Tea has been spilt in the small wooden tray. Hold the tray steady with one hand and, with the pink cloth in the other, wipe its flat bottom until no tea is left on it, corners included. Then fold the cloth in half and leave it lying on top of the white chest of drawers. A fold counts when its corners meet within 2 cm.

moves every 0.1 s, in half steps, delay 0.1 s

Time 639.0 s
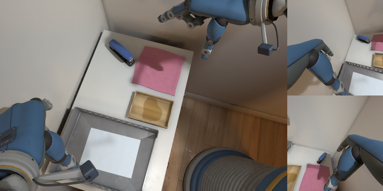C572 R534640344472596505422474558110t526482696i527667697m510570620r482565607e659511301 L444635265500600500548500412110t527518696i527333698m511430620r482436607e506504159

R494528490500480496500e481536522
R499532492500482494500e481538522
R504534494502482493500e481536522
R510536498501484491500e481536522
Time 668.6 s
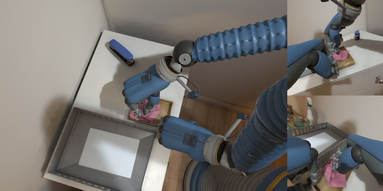C572 R499697295499596472401496488000t527561698i536584701m511572601r481569590e630590313 L526698282485595529595522477000t526438697i530412700m511428601r481431590e553540263

R574502531
R587504509
R591504490 L504496500t501493498i501509497
R592504477 Lt501494499i501508498
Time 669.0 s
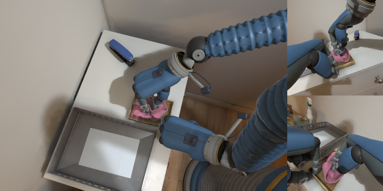C572 R509697299496596474401493489000t527561698i535584701m511572601r481569590e637585320 L527698282485595529595522477000t526438697i530412700m511428601r481431590e554540263

R589504476 Lt501493498i501509497
R580504501 Lt501494498
R560504528 Lt501496499i501506499m500500501r500500501
R523504547 Li501504499m500501503r500501503
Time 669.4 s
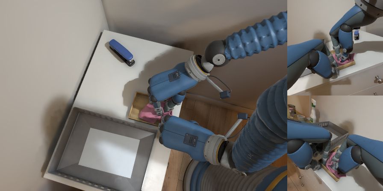C572 R522696298495597474401492490000t527562698i535584701m511572601r481569590e648576328 L527698282486595529595521477000t526440698i530413700m511428601r481431590e553540263

R484504551 Li501505499m500501504
R451504545 Lt501492498i501506498m500500502
R431504538 Li501507498m500500499r500500499
R422504532 Lt501491497i501508497m500499498r500499498
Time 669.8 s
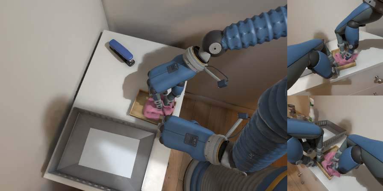C572 R517697305498596472401494488000t527561698i536584701m511572601r481569590e645584326 L527698282485595529595522477000t526440698i531413701m511429604r481432593e553540263

R422502530 Lt501490497i501509497m500499498
R438502524 Lm500500498
R461502515 Lr500500499
R504502500 Lm500500499
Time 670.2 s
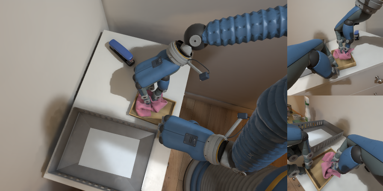C572 R507697309499596472401495488000t527561698i536584701m511572601r481569590e638591320 L527698282485595529595522477000t526439698i530413700m511428602r481431591e553540263

R542502486 L504498499
R555502464
R550498446
R531472452
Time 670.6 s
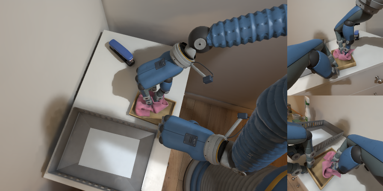C572 R511696307497596474401494489000t527561698i535584701m511572601r481569590e640587322 L527698282485595529595522477000t526439698i530413700m511428601r481432590e553540263

R515440466e510460505 Lt501493499i501507498
R506404487502500499500 Lt501496499i501504498m500500502r500500501
R504380500504502499500 Lt501495499i501506498m500501503r500501503
R506364504506506498500 Lt501494498i501507498r500501502
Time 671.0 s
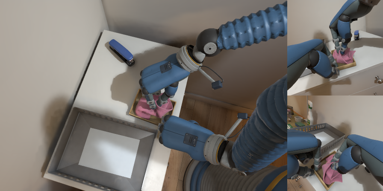C572 R513688302496597475401493490000t527561698i535584701m511572601r481569590e643577324 L527698282486595529595522477000t526439698i530413700m511428603r481432591e553540263

R506356504507508495500 Lt500496499i500506499m500501502r500501502
R505350507509510495500 Li501506498m500500502r500500502
R504348511510510494500 Lm500500502r500500502
R505350519511510496500 Lt501494499i501507498m500500501
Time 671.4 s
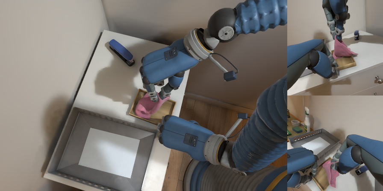C572 R513662304496598480400495495000t527561698i535584701m511572601r481569590e646550319 L527698282485595529595522477000t526439698i530413700m511429606r481433594e553540263

R510352531513510495500 Lt501496499i501505499
R514360546513512495500 Lt501495498i501506498m500500501
R519370561515514494500 Li501507498m499500500
R531400585515516494500 Li501506498m500500499r500500499
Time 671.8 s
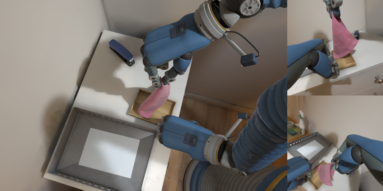C572 R515642309496599486400497501000t526561698i535584701m511572601r481569590e648535313 L527698282485595529595522477000t526439698i530413701m511429607r481433595e553540263

R542430604517516493500e524462489 Lt500496499m500500499r500501500
R553462621519516493500 Lm500500501
R557484619517516493500 Li500505498r500500501
R542496587513512495500 Lt501494499i501506498m500500501
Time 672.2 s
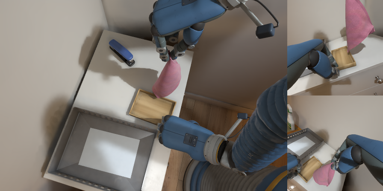C572 R523632329500600497401500511000t526561698i535584701m511572601r481569590e654524309 L527698282485595529595522477000t526439698i530413700m511429607r482433595e553540263

R524498546 Lt501495499i501505499
R510496513
Li501506498
L501498497t501495499i501507498
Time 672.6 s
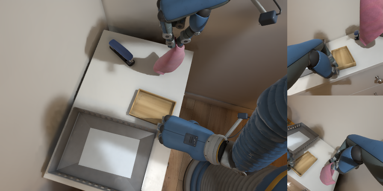C572 R525632335500600499401501514000t526561698i535584701m511572601r481569590e655523309 L527698282485595529595522477000t526439698i530413701m511429607r481433595e553540263

Lt500496499i500505498
hold
Lt501495498i501506498
R504498500 Lt501496499
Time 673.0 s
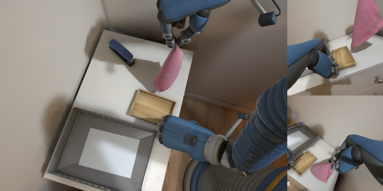C572 R526632336501600500401501514000t526561698i535584701m511572601r481569590e655522309 L527698282485595529595522477000t526439698i530413700m511429607r481433595e553540263

hold
Li501505498r500500501
Lt500495499m500500501
hold
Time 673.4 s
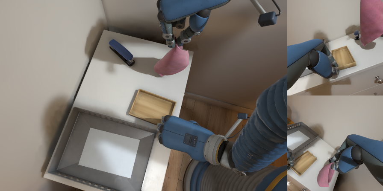C572 R526632336501600500401501514000t526561698i535584701m511572601r481569590e655522309 L527698282485595529595522477000t526439698i530413700m511429607r481433596e553540263

hold
hold
hold
hold
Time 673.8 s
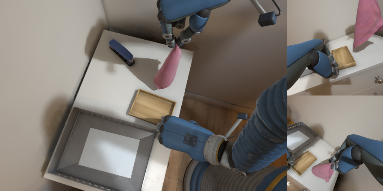C572 R526632336501600500401501514000t526561698i535584701m511572601r481569590e655522309 L527698282485595529595522477000t526439698i530412700m511429608r481433596e553540263

hold
hold
hold
hold
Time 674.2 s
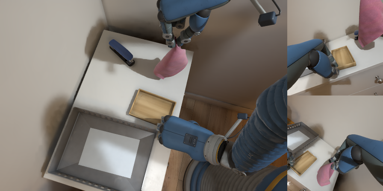C572 R526632336501600500401501514000t526561698i535584701m511572601r481569590e655522309 L527698282485595529595522477000t526439698i530412700m511429608r481433596e553540263

hold
hold
hold
hold
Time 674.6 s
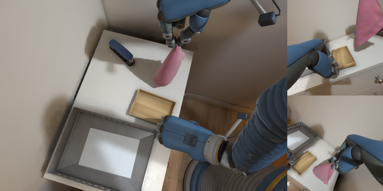C572 R526632336501600500401501514000t526561698i535584701m511572601r481569590e655522309 L527698282485595529595522477000t526439698i530412700m511429608r481433596e553540263

hold
hold
hold
hold
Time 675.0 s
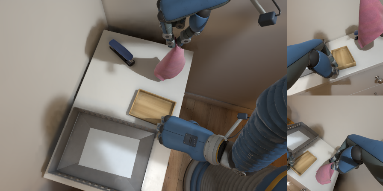C572 R526632336501600500401501514000t526561698i535584701m511572601r481569590e655522309 L527698282485595529595522477000t526439698i530412700m511429608r481433596e553540263

hold
hold
hold
hold
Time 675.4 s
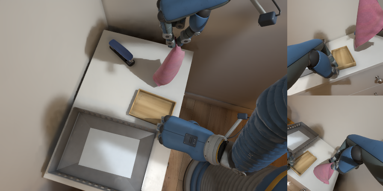C572 R526632336501600500401501514000t526561698i535584701m511572601r481569590e655522309 L527698282485595529595522477000t526439698i530412700m511429608r481433596e553540263

hold
hold
hold
hold
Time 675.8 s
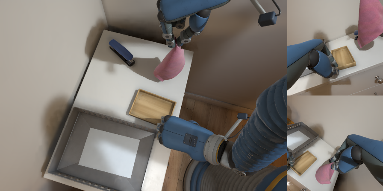C572 R526632336501600500401501514000t526561698i535584701m511572601r481569590e655522309 L527698282485595529595522477000t526439698i530412700m511429608r481433596e553540263

hold
hold
hold
hold
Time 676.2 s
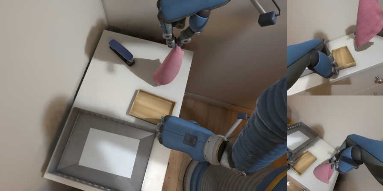C572 R526632336501600500401501514000t526561698i535584701m511572601r481569590e655522309 L527698282485595529595522477000t526439698i530412700m511429608r481433596e553540263

hold
hold
hold
hold
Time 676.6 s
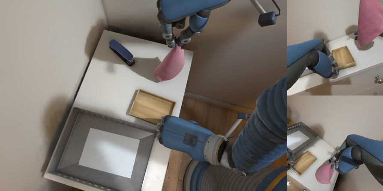C572 R526632336501600500401501514000t526561698i535584701m511572601r481569590e655522309 L527698282485595529595522477000t526439698i530412700m511429608r481433596e553540263

hold
hold
hold
hold
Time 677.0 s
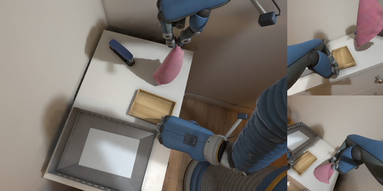C572 R526632336501600500401501514000t526561698i535584701m511572601r481569590e655522309 L527698282485595529595522477000t526439698i530412700m511429608r481433596e553540263

hold
hold
hold
hold
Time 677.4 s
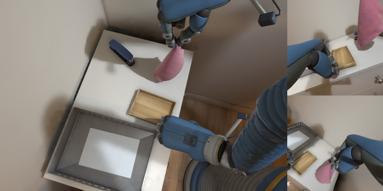C572 R526632336501600500401501514000t526561698i535584701m511572601r481569590e655522309 L527698282485595529595522477000t526439698i530412700m511429608r481433596e553540263

hold
hold
hold
hold
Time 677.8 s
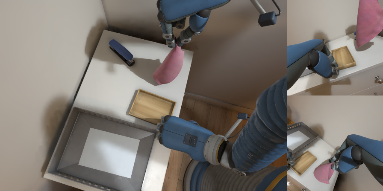C572 R526632336501600500401501514000t526561698i535584701m511572601r481569590e655522309 L527698282485595529595522477000t526439698i530412700m511429608r481433596e553540263

hold
hold
hold
hold
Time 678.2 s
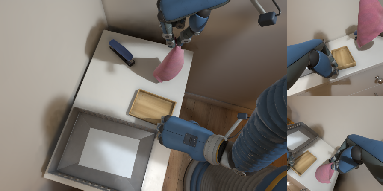C572 R526632336501600500401501514000t526561698i535584701m511572601r481569590e655522309 L527698282485595529595522477000t526439698i530412700m511429608r481433596e553540263

hold
hold
hold
hold
